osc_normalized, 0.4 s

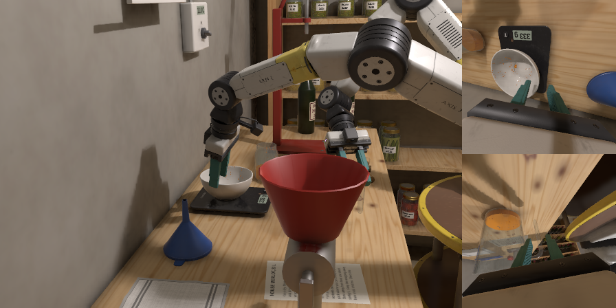R 440 -31 107, -26 75 -61, -94 -33 0, 34. L 798 4 111, 21 -28 -94, 19 95 -25, 42. Camera 498 1100 548, 22 -92 -31, -97 -22 -3

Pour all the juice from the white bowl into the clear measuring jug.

[-0.125, -0.240, 0.485, -0.004, -0.003, 0.006, -0.32, -0.111, 0.165, 0.412, 0.003, -0.009, 0.005, -0.40]
